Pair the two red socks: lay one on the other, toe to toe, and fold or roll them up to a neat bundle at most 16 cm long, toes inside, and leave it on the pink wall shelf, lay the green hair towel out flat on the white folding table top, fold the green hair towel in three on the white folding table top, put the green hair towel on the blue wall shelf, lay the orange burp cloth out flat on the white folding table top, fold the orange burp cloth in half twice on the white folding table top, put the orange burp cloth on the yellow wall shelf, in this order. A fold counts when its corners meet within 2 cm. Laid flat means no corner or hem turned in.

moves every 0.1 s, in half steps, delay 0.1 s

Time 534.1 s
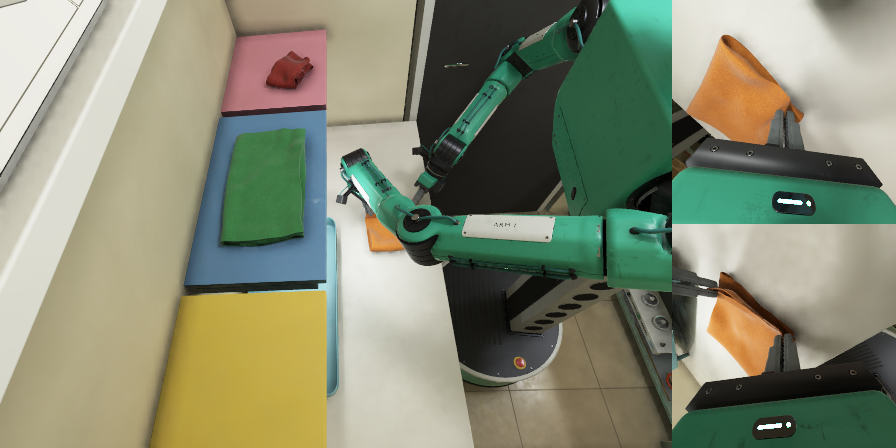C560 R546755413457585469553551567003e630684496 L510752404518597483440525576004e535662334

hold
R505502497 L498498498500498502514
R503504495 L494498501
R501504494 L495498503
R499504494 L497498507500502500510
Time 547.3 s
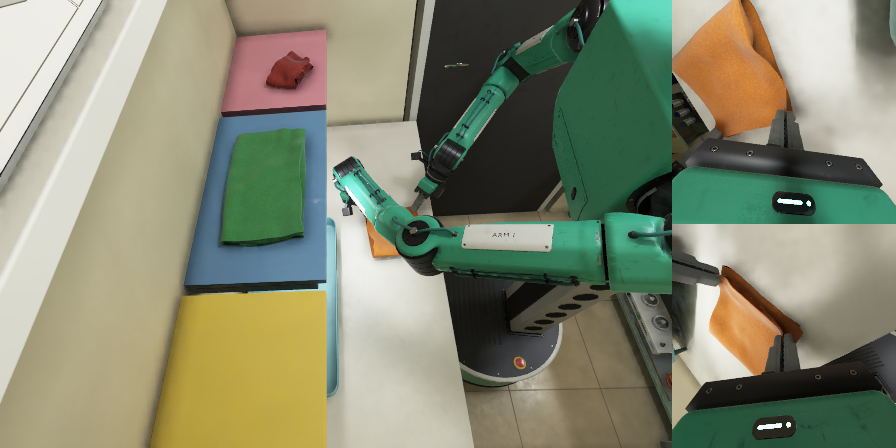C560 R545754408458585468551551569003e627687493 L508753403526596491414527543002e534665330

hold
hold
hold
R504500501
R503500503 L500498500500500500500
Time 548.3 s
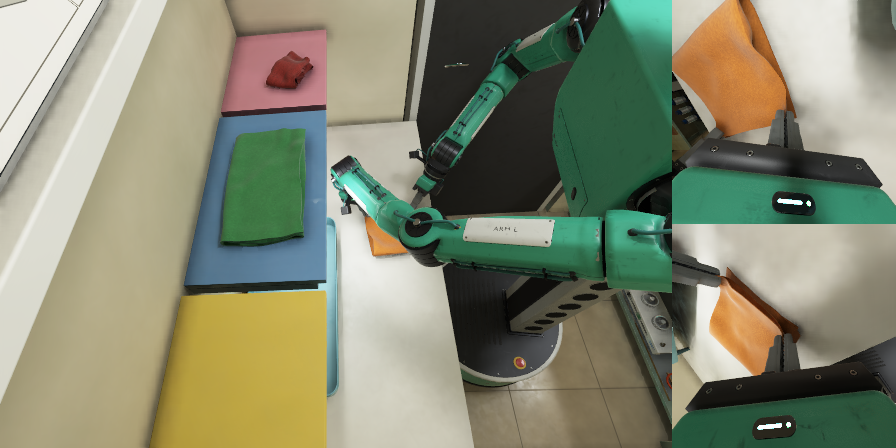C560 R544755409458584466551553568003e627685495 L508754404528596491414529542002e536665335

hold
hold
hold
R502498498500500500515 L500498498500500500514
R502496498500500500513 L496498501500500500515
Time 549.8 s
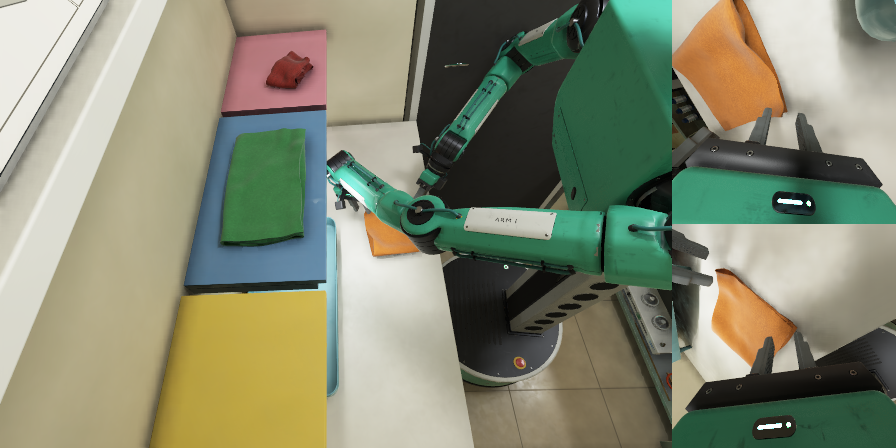C560 R548752412459584465551553568030e629681499 L504750407528596491414529542036e538662340

R503470497 L505468495
R501468496 L505468497
R502476498 L507478496
R502490498500500500505
R502498498
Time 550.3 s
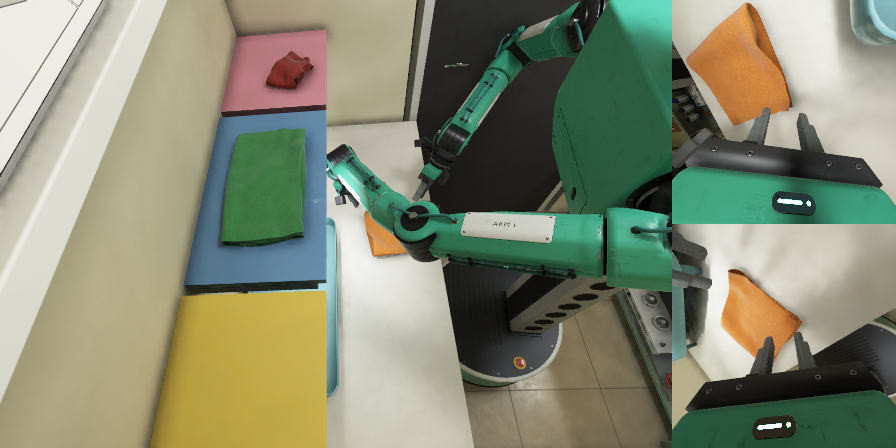C560 R548745413459584465551553568030e629678501 L505744406528596491414529542040e533659335

R502498498500500500497
hold
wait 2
L502498498
L502498498500500502480
L504500499502496508500
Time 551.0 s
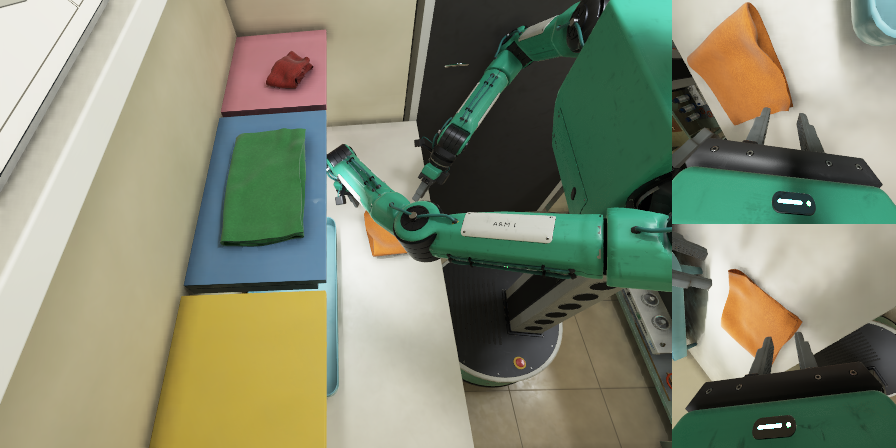C560 R548745413459584465551553568032e629678501 L505744406528595491414529542040e533659335

L508500500505492515474
L510502498506490519500
L512504497506490517500
L512510499505492515500
L512514499505492513500
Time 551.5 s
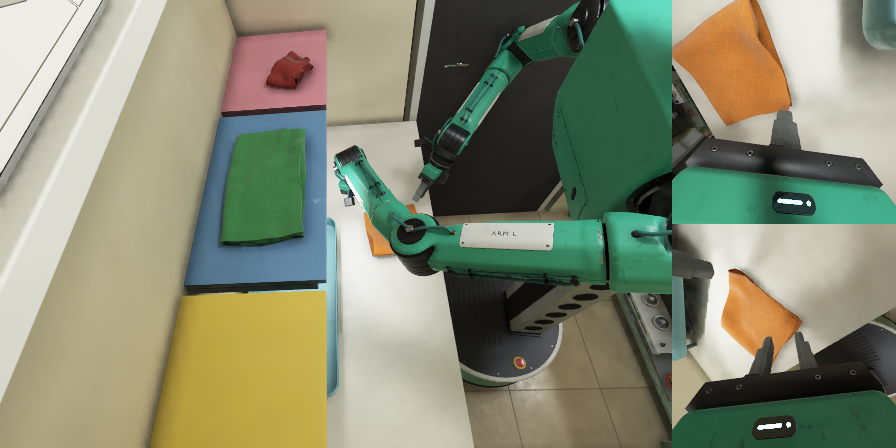C560 R548745412459584465551553568032e629678501 L506745406517598495409517537000e531660327

L510516500503494512500
L508520498503494512500
L506524499
L502526498
L498524498
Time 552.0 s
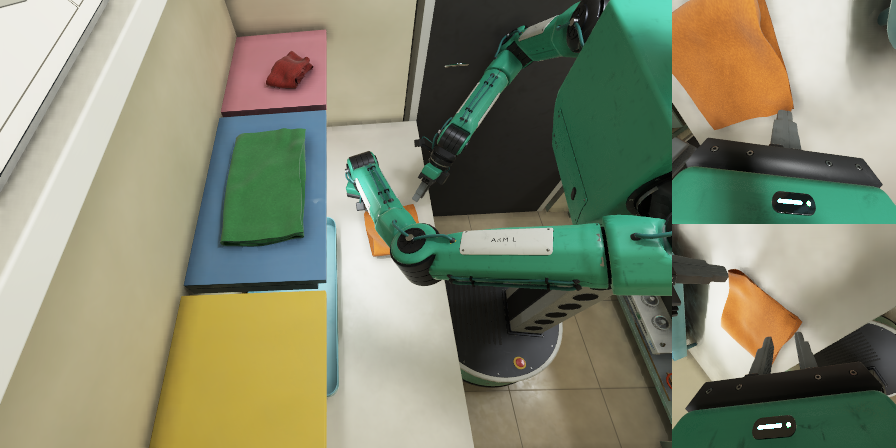C560 R548745413459584465551553568032e629678501 L508750407507600498406507532000e531663324

L496524499
L496522499
L496518499e507502515
L493512497
L493508497
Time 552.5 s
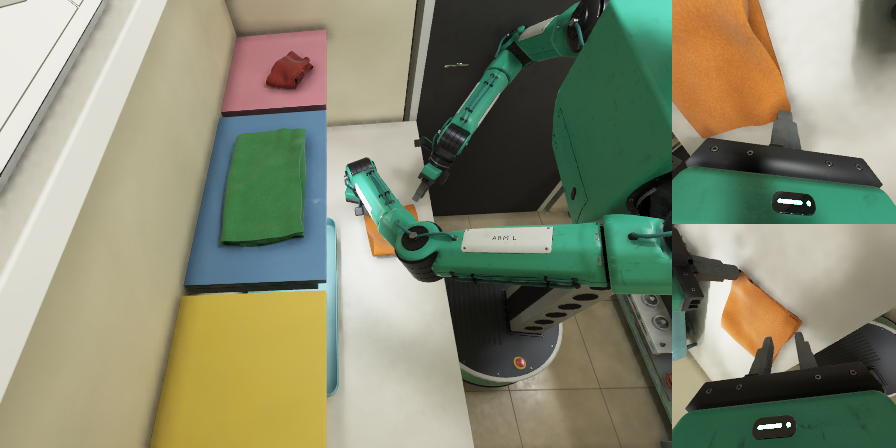C560 R548745413459584465551553568032e629678501 L507757407507600499406508532000e534665327

L500506498
hold
L502498498
hold
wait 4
L500492498
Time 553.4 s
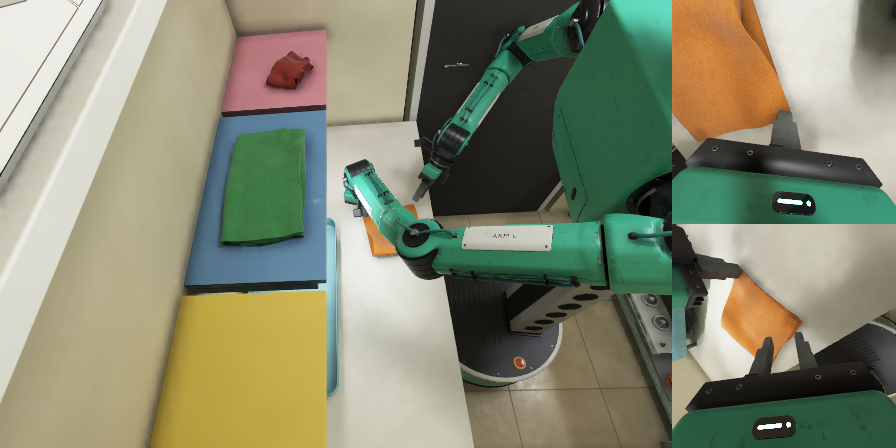C560 R548745413459584465551553568032e629679501 L506758407507600499406507532000e534666328

L499486496
L499478496
L501472494
L502464491502508500500
L505460487502514500500
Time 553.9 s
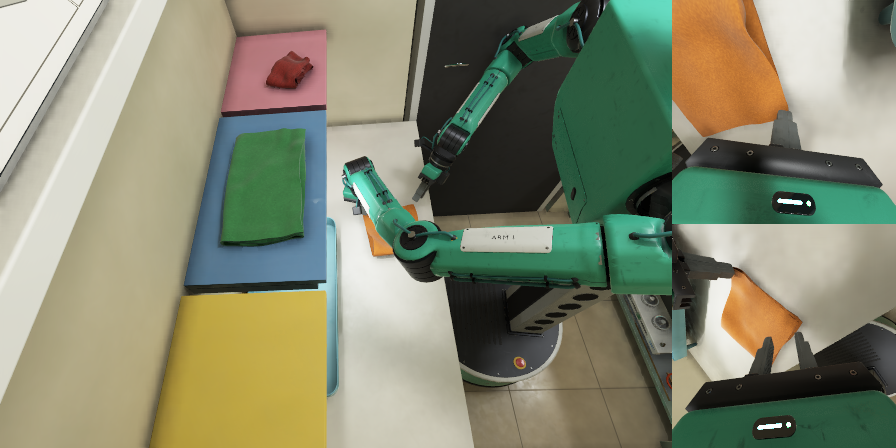C560 R548745413459584465551553568032e629679501 L505753406507600499406507533000e533664326

L508454480502518500500
L509454477502518500500
L506468482500512500500
hold
hold
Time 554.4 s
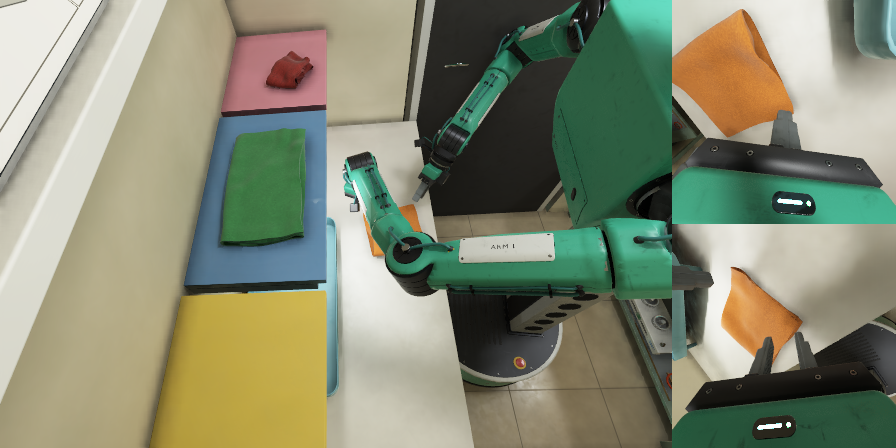C560 R548745412459584465551553568032e629678501 L507744402507600499411507545000e528660318

L502498500
R500500498502500500503 L502494498502502500520e498492500
R499500496507500496500 L503482487505510503500
R499500496513500493500 L503468475508520507539
R499500496514500491500 L502462465508524508500
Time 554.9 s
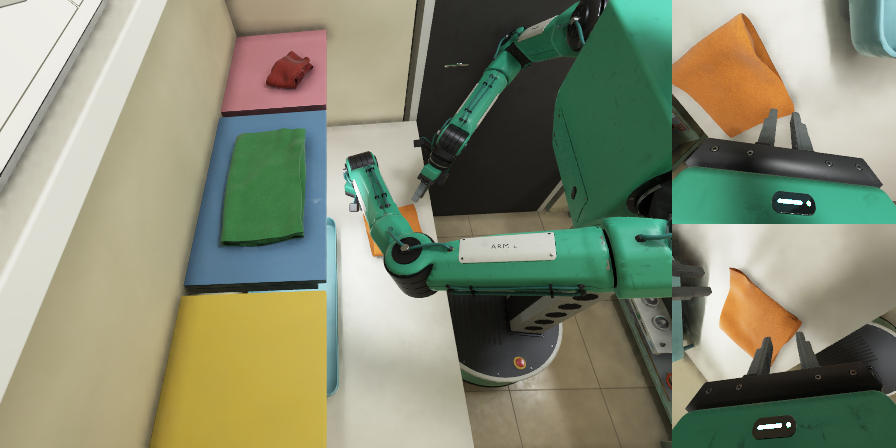C560 R548746412460586468552550569035e628679500 L507742401506600500413505549030e527658316

R498498498516500490505 L502462461508526507520
R498498498516500490500 L501466459508526507500
R498498498516500490503 L501468459508526507510
R498500498516500490500 L504472454508528508500e489476441
R500500498516500490503 L503474450506530509510
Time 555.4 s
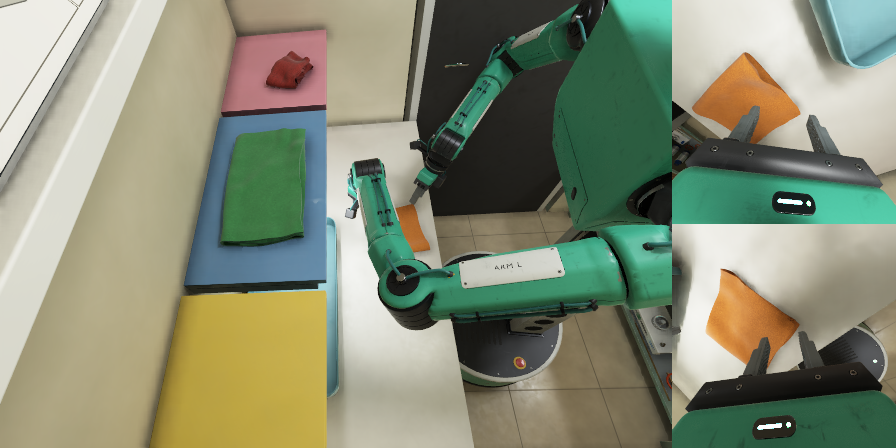C560 R547746412468593480555535575043e622683496 L507733391500600507427495568070e523653301

R500500498516500490500 L502474446507532511500
R498500498518500490500 L506476443505532511510
R497498497518500490500 L505478439505532511500
R497498497516500490505 L504480436504532509510e503474430
R497500497516500490500 L505484431506532509500
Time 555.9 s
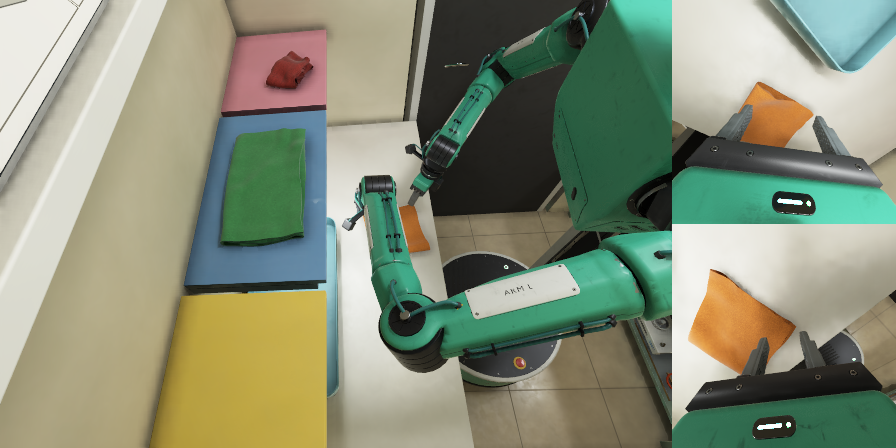C560 R546746412476597495558518580051e614687491 L508727377492599513451485586099e523647283

R498500498516500490503 L507484429507532511510
R500498498516500490500 L508488426505532511500
R500498498514500491500 L507490431505530511500e520476426
R500498498511500493500 L506494456503518505500
L502496483
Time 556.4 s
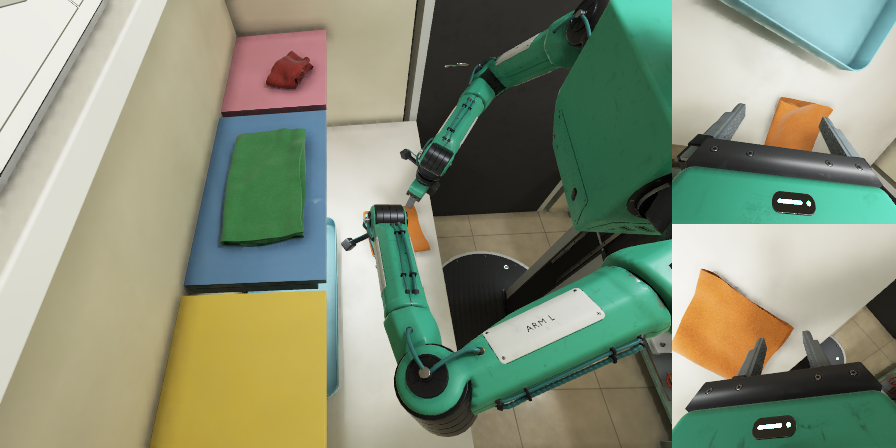C560 R545746412484598508559503581054e607691485 L509724359487597521478477595110e527641262

R502500502 L502498500500500500500
hold
hold
hold
L504498501500502500500
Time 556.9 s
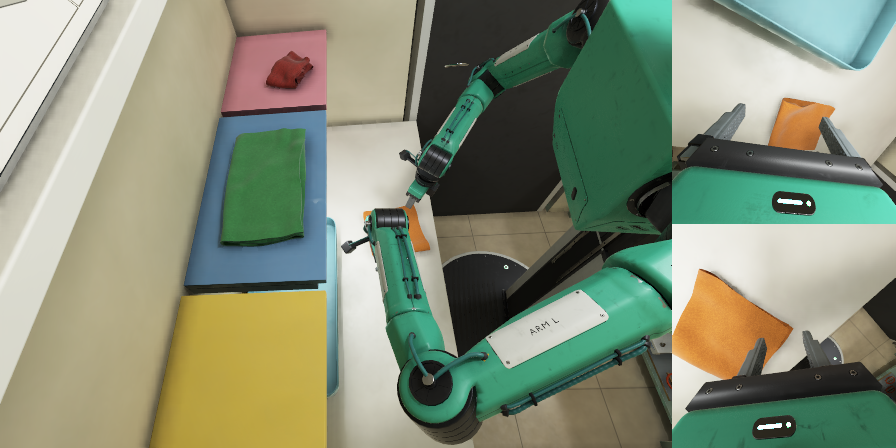C560 R545746412485598509559501581054e606691483 L509724359487597521478477595110e528640260

L508498507500504500500
L512498516502508502500e503520505
L519498522503512503500e509534504
L525498527503514505500e511544506
L528494533505518505500e514550509
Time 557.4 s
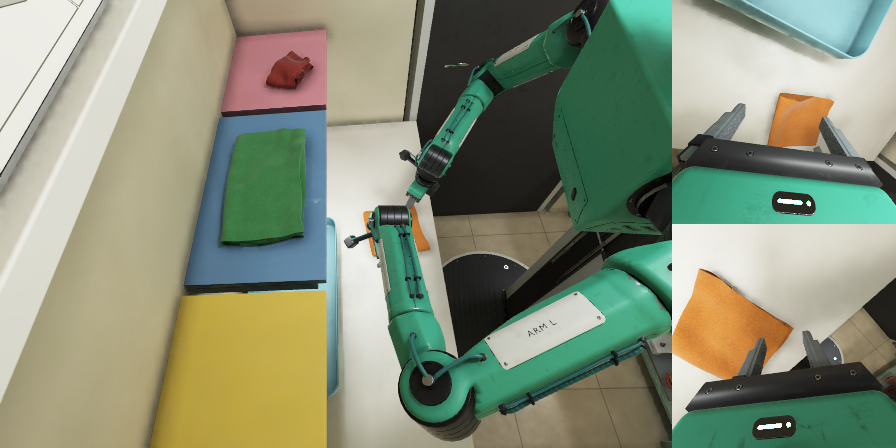C560 R545746412485598509559501581054e606691484 L512724362488597523485475596110e528643261

L531494538506520507500e521560510
L534490542506520509500e525566511
L534488542507520511500e531574511
L529484537509520512500e539580510
Re493494504 L523482532507520513500e547582510
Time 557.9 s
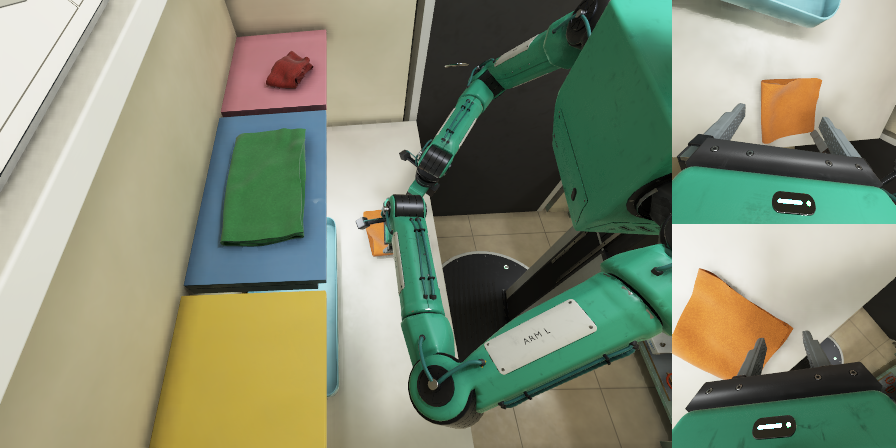C560 R545746412485598509559501581054e606692484 L519722372485594530505470595110e534659263

L520480524507516515500e556584510
L516480517505514515500e562584511
L509482504503510516500e570584509
L502484491502506516500e576580510
L499488478499502515500e583576506
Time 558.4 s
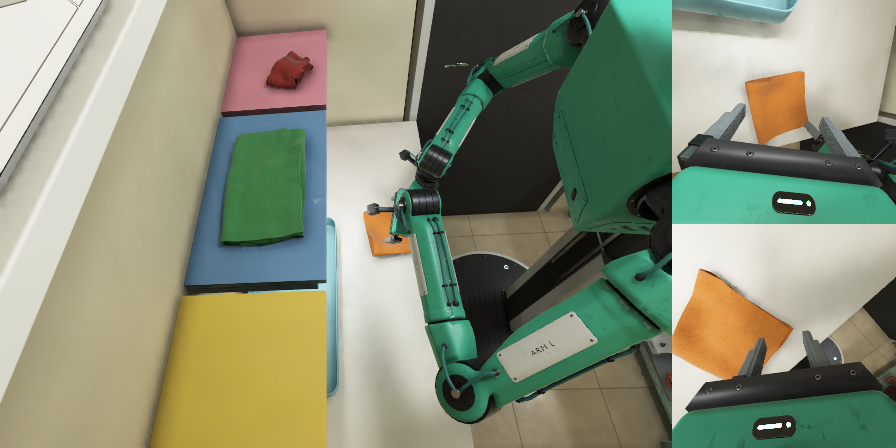C560 R545746412485598509559501581054e605691484 L523717377478590537521467592110e549680266

L496492464497498513500e587570505
L493498450494494511500e589564505
L493504440490492510500e591558504
L497510429487490507500e589550505
L500514424487490505500e587542505
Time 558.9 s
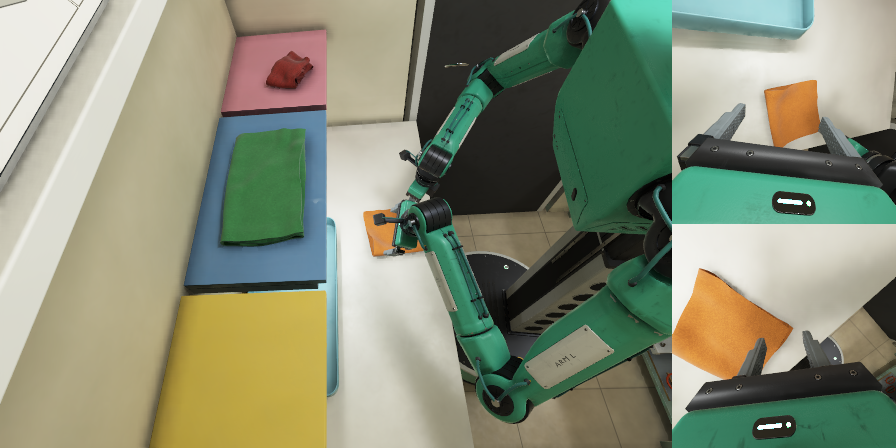C560 R545746412485598509559501581054e605691484 L521717365468590531521474594110e571698267

L503518421484490503500e583534504
L507518421484490502500e577526503
L510518424484490500500e570520503
L513516431485490499500e560518503
L513514440487490499500e550512503
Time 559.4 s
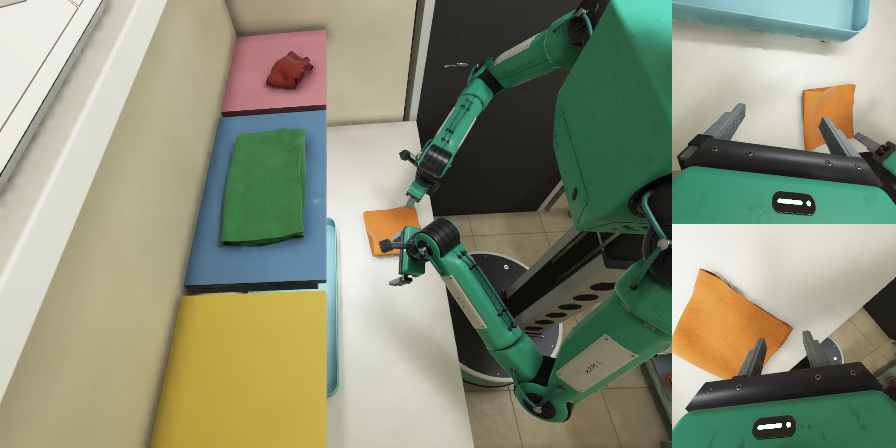C560 R545746412485598509559501581054e605691484 L523721345466593516513487598110e593706268

L514512452489492498500e540510503
L511508465491496498500e527506502
L507506478
L504502489498498498500
hold
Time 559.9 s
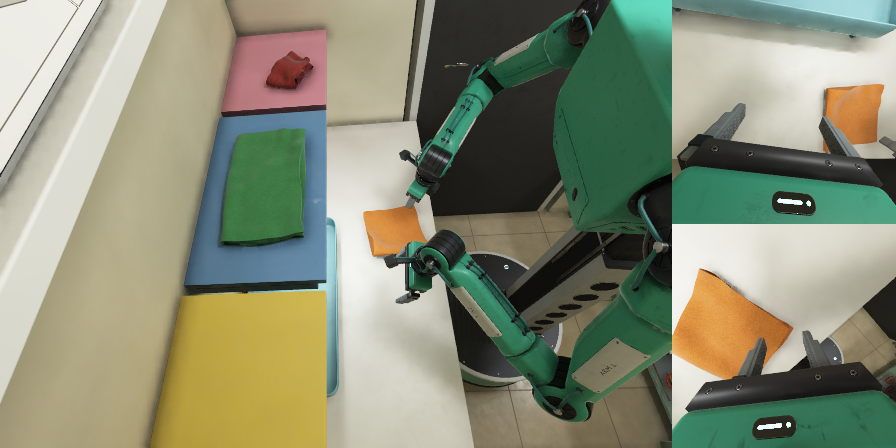C560 R545746412485598509559501581054e605691484 L525724335467594509508494599110e602708268

hold
hold
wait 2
L502498502
hold
hold
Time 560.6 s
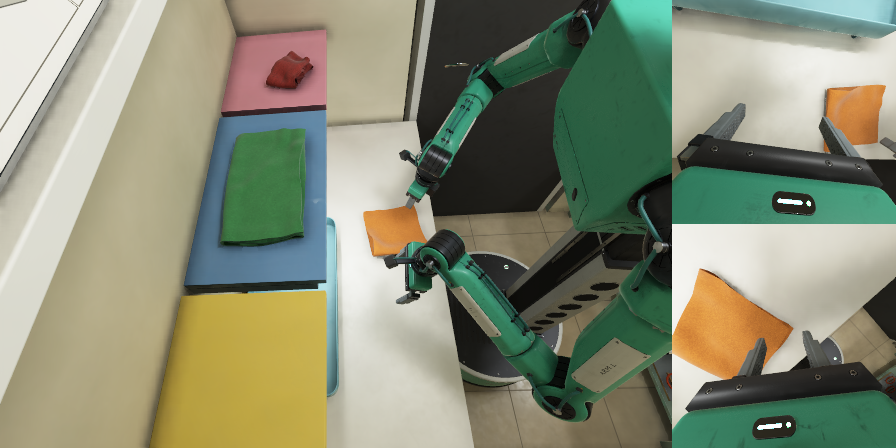C560 R545746412485598509559501581054e605691484 L525724335467594508508494600110e602708268

hold
R500512502498500498500
R499526506497500495500
R500534510496502493500
R499530506496502493500 L502500500
R501526504496502493500
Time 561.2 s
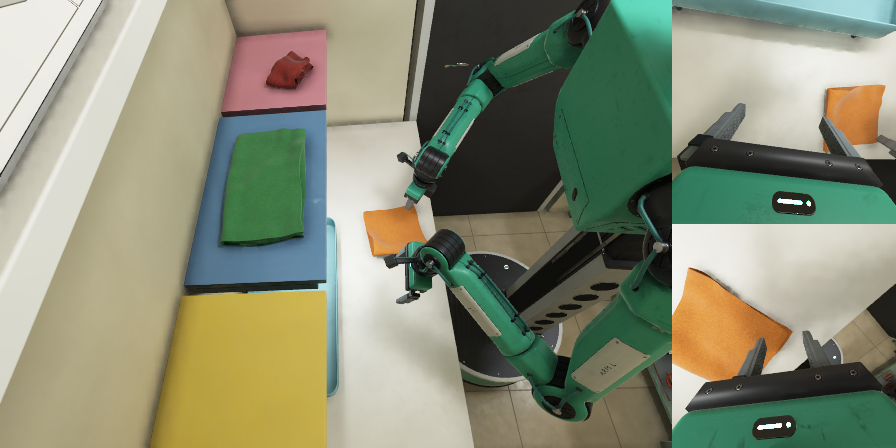C560 R545751413488599507559501581054e606691484 L525724335467594508508494600110e602708268

R500522502497502495500
R500520502497500497500
R502518502
R502514500
R502508500
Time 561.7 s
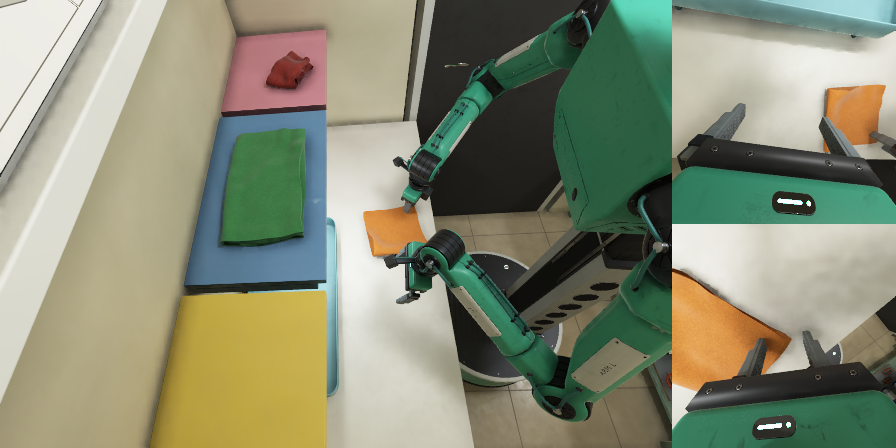C560 R545757414493600505560500580054e606692483 L525724335467594508508494600110e602708268

R502504500
R502502500500502500500
R507502496502506500500
R512504491502510500500
R519504485500516500500
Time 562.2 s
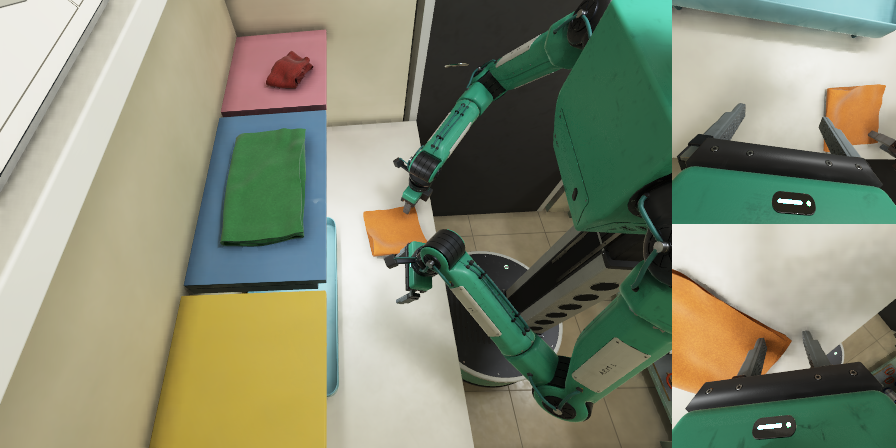C560 R545758414493600505561501579054e607692483 L525724335467594508508494600110e602708268

R526502480500522500500
R534502476502528500500
R535504474502528498500
R525504482500520498500
hold
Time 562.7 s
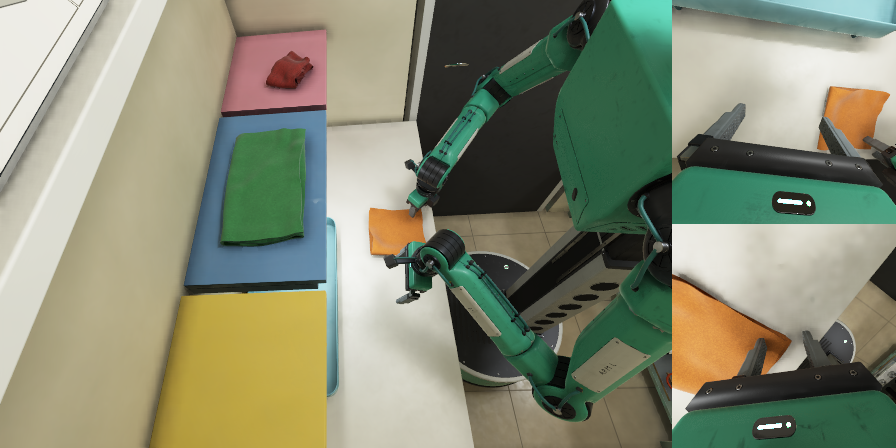C560 R551758409494600506575501566054e611697478 L525724335467594508508494600110e602708268

hold
hold
R520502487502512500500e504506489 L502498500
R534502476502526500500
R542502468502530498500
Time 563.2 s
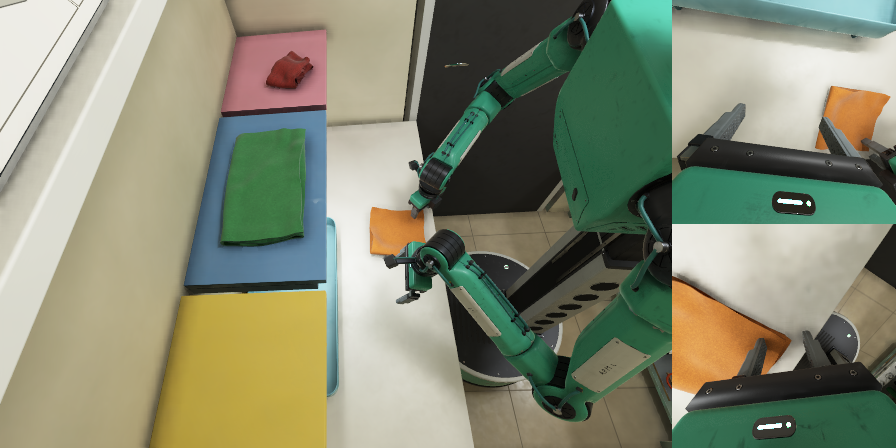C560 R553758407494600506580501560054e613698477 L525724335467594508508494600110e602708268

R540502469502530498500
R538504469502528500500
R534504470500526500500
R533502474500522498500
R530502477502518498500
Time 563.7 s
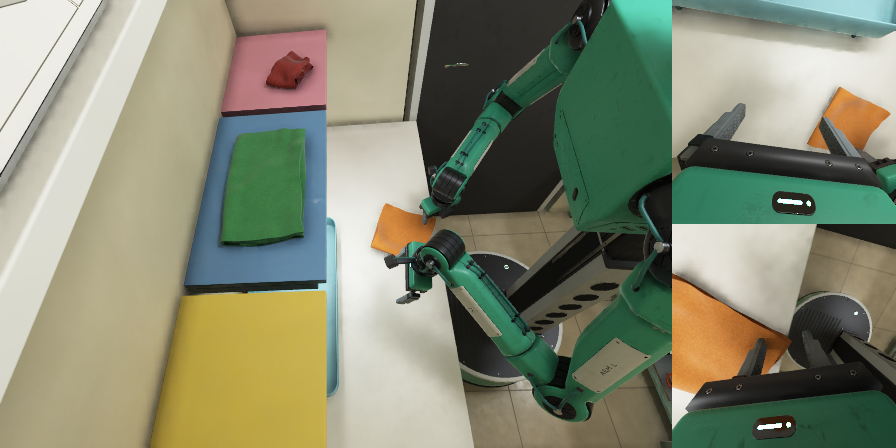C560 R562758400496600508592501538054e620703470 L525724335467594508508494600110e602708268

R526502480502514500500
R521502485500512500500e508508488
R514502491
hold
hold
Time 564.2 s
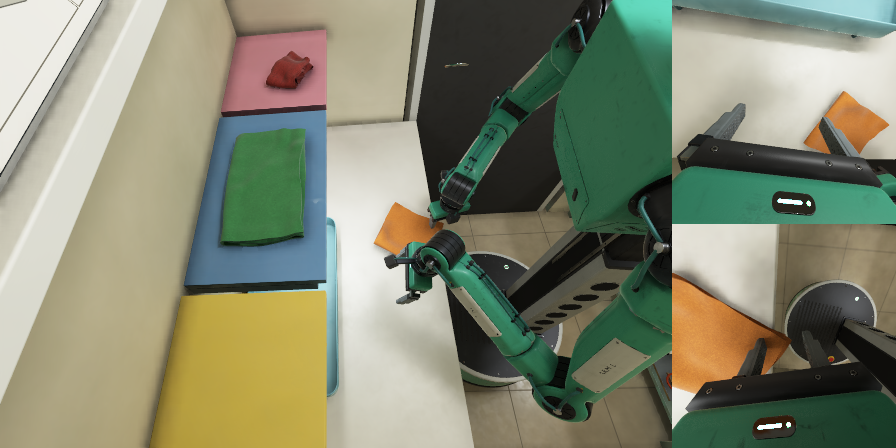C560 R567758395497600508596501527054e623705466 L525724335467594508508494600110e602708268

hold
R502496498498500502500
R501490496496500509504
R499494496494500520500
R498502498490500529504
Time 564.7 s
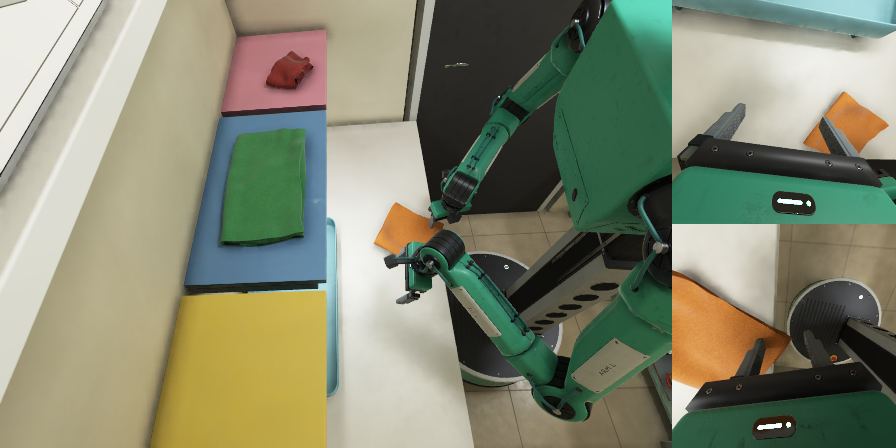C560 R567757395492600506596506526058e624705467 L525724335467594508508494600110e602708268

R496508499489500533500
R491508498487500534500
R491508498487498534500
R491506498487498536500e535480527
R489506498487500536500
